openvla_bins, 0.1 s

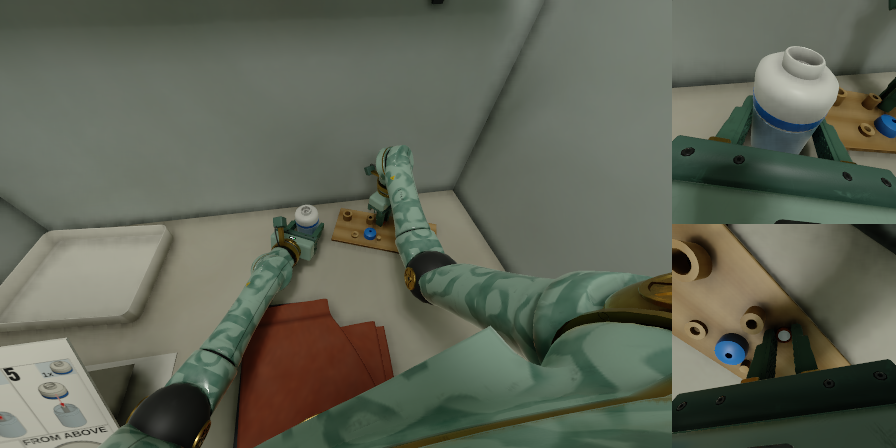R 141 -14 759, 0 64 77, 69 -56 46, 18. L -78 1 724, 32 -51 80, 94 26 -21, 63. Base. Camera 600, 0 -64 -77

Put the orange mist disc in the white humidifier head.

127 126 125 128 128 128 0 128 128 128 128 128 128 122 128 128 128
